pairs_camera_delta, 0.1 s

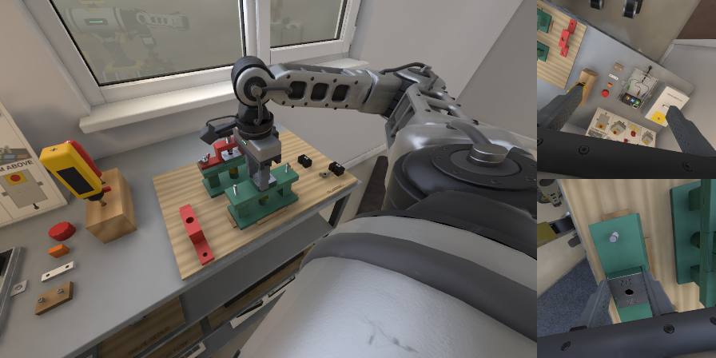R -24 -3 447, 1 72 70, -54 -59 61, 43. L -378 -86 -22, 0 72 69, -67 51 -53, 110. Base. Head -48 44. Camera 428, 0 -72 -69

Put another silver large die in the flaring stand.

R: position x=+0 y=+4 z=+4 rotation rx=-0.2 ry=+0.0 rz=-0.1 grip=-10 | L: position x=+0 y=+0 z=+0 | base forward=+0 left=+0 turn_left=+0.0
